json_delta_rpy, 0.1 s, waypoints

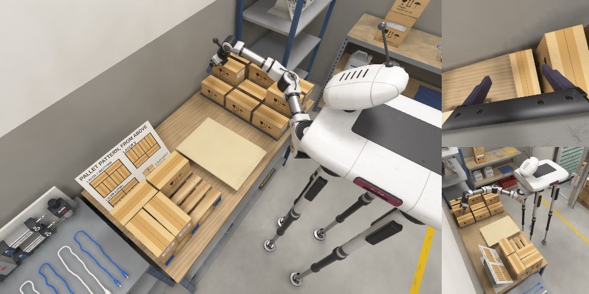R 939 -234 1132, 50 -3 -87, -5 -100 1, 107. Base. Camera 160 727 2081, 34 -45 -83, -79 -61 0

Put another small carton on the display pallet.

{"arm": {"position": {"x": 0.2, "y": -0.9, "z": -0.8}, "rotation": {"roll": 0.0, "pitch": 0.4, "yaw": -0.1}}, "base": {"forward": -0.7, "left": -17.3, "turn_left": 0.0}}
